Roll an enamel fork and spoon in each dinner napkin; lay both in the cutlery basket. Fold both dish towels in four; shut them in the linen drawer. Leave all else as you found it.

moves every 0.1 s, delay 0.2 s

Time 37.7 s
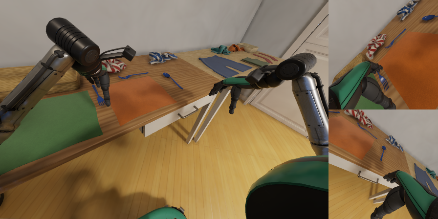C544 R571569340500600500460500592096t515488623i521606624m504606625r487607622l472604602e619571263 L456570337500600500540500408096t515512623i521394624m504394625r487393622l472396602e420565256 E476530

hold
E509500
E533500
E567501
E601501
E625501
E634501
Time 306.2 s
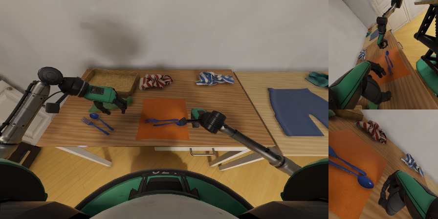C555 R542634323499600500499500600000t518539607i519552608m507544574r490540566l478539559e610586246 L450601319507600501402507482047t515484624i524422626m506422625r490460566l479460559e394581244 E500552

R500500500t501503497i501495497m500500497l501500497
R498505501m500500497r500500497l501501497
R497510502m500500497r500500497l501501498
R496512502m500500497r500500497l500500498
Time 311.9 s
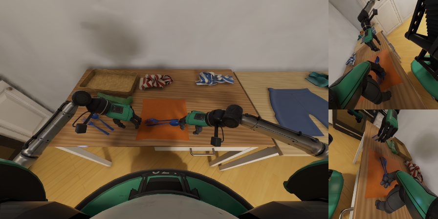C555 R534628310497600501411497545043t515518625i524576625m506576625r490540565l479539559e624566251 L464619310505600500400505493046t515484624i524423626m506423625r490460566l479460559e398587239 E500552

R498499493500482500500 L509511494500502500500
R497499493500482501500 L509511494500502500500
R497499493500482501500 L509511494500502500500
R497500494500483500500 L509511494500503501500
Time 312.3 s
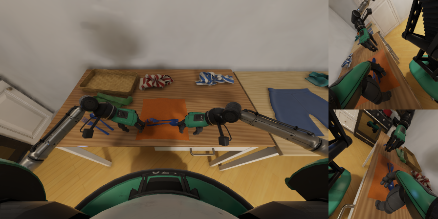C555 R533627307497600500402497522046t515517625i524577625m506578625r490540566l478539560e623566253 L468624307504600500400504496046t515484624i524423626m506423625r490460566l479460559e400588238 E500552

R498504495500489500500 L506511496
R500508498 L502511498
R501511499 L499512499
R500512500 L499511500
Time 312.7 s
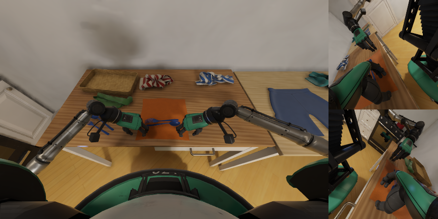C555 R532628305497600500400497499046t515517625i524577625m506578625r490540566l478539560e621568255 L471628305503600500400503499046t515484624i524423626m506423625r490460566l479460559e401589238 E500552

R500513500 L500511500
R500512500 L500511500
R500507500 L500508500
hold
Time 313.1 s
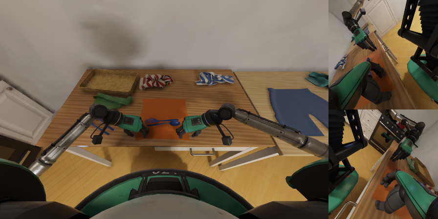C555 R532633305496600500400496499046t515517625i524577625m506578625r490540566l478539560e620569255 L471633305503600500400503499046t515484624i524423626m506423625r490460566l479460559e402590237 E500552

hold
hold
R500501501 L500501501
R500503501 L500503502
R499504501 L500504502
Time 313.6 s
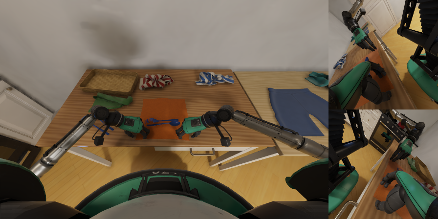C555 R532635305496600500400496499046t515517625i524577625m506578625r490540566l478539560e620570255 L471635305503600500400503499046t515484624i524423626m506423625r490460566l479460559e402590237 E500552

R499505501 L500503501
R499504502 L500503501
R499504502 L499504502
R499504502 L499504502
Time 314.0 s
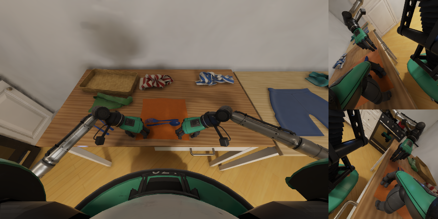C555 R532637305496600500400496499046t515517625i524577625m506578625r490540566l478539560e619571255 L471637306503600500400503499046t515484624i524423626m506423625r490460566l479460559e403591237 E500552

R499504502 L500504502
hold
hold
hold
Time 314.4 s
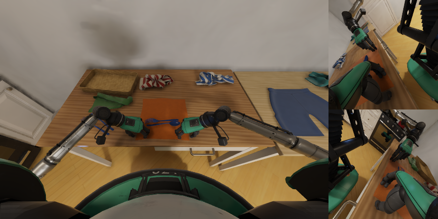C555 R532638306496600500400496499047t516516625i524577625m506578625r490540566l478539560e618572256 L471638307503600500400503499046t516484624i524423626m506423625r490460566l479460559e403591238 E500552

R499503500t499506500i500495500m500495500 L502502500t499495500i500506500m500505500
R497503500 L504502500
R495502500t499506500i500495500m500495500 L505502500500500499500i500506500m500505500
R494502500i500495500m500495500 L505502501i500506500m500505500
R494502500t500506499i500495500m500495500 L505502501t500494500i500506500m500505500
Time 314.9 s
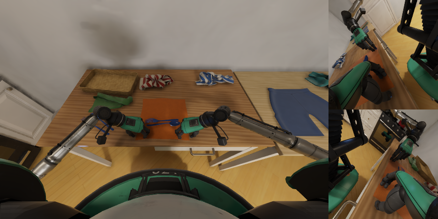C555 R531638307497600500400497499044t515515625i524574625m506574625r490540566l478539560e618572256 L471638307503600500400503499042t516484625i524427626m506427625r490460566l479460559e404591238 E500552

R494502500t500506499i500495500m500495500 L505502500i500506500m500505500
Rt500506500i500495500m500495500 Lt499493500i500506500m500505500
Rt500505500i500495500m500495500 Lt500493500i500506500m500505500
Rt500505500i500495500m500495500 Lt500492500i500506500m500505500
